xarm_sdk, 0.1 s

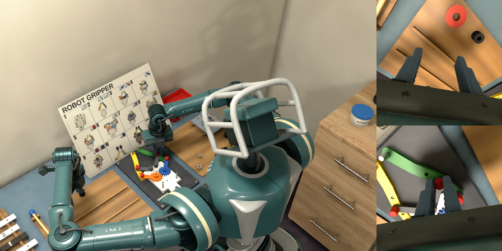R 497 -45 42, 0 0 -100, -37 -93 0, 14. L 479 337 108, 0 0 -100, 51 -86 0, 52. Base. Camera -429 694 1386, 51 -49 -71, -67 -74 3
right.set_servo_cartesian([496.9, -45.3, 41.9, 180.0, 0.0, -21.9])
right.set_gripper_position(106)
left.set_servo_cartesian([479.2, 337.1, 108.2, -179.8, 0.2, 30.6])
left.set_gripper_position(404)
base.move(0.0, 0.0, 0.0)

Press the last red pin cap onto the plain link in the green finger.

right.set_servo_cartesian([496.9, -45.3, 38.9, 180.0, 0.0, -21.9])
right.set_gripper_position(222)
left.set_servo_cartesian([479.2, 337.2, 108.0, -179.8, 0.2, 30.6])
base.move(0.0, 0.1, 0.0)
